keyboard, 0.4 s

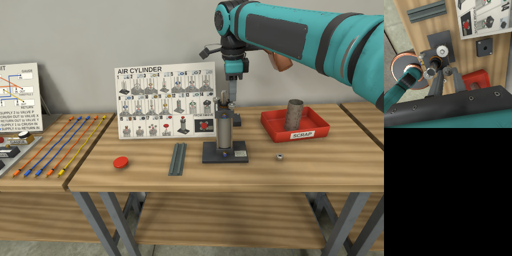R 102 314 641, 0 100 0, 7 0 100, 22. Base. Camera 539, -5 56 83, 100 9 0

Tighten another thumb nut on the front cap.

> w2 q43 z15
